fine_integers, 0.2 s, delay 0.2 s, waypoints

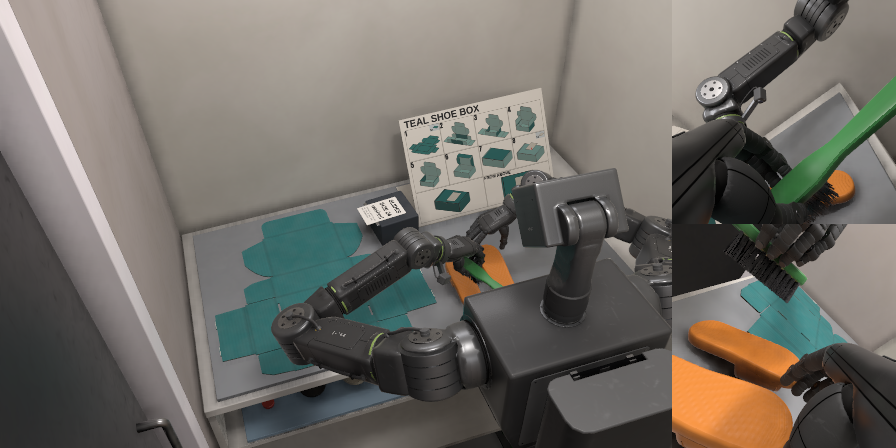R 529 -123 81, 0 16 -99, 0 99 16, 71, tips 13 -3 105, 18 81 105, 3 80 105, -11 81 103, -23 80 90. L 415 -25 152, 5 -32 -95, -25 91 -32, 21, tips 12 -26 104, 16 -60 105, 3 -59 104, -10 -58 102, -23 -55 91. Base. Camera -482 440 1203, 73 -13 -67, -26 -96 -9
52861,-12287,8091,72,-31312,-2490,7059,1256,-271,10453,1827,8073,10529,302,8022,10501,-1063,8110,10254,-2302,7983,8969,41536,-2527,15223,-4093,30677,-5117,2057,1218,-2610,10449,1640,-5951,10522,283,-5902,10394,-1025,-5796,10222,-2261,-5500,9110,0,0,0

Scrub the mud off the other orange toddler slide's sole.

53254,-12544,11783,-81,-31238,-2487,7094,1264,-309,10454,1827,8095,10525,306,8052,10500,-1059,8151,10248,-2294,8011,8958,43197,636,16537,-6390,31426,-7286,592,1490,-5750,8927,1648,-3742,9787,300,-5364,10270,-974,-5161,10041,-2269,-5495,9111,15,0,5
